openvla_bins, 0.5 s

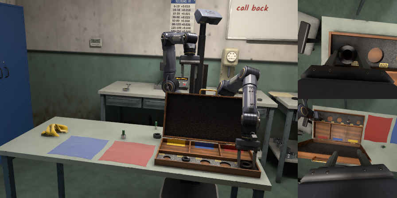R 234 -132 1442, -3 100 -2, -100 -3 -2, 62. L 489 327 1243, -8 100 -1, -98 -8 18, 60. Base. Camera 636, 3 -97 -24

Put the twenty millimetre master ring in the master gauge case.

128 128 128 128 128 128 144 128 131 129 128 128 128 173 128 128 128
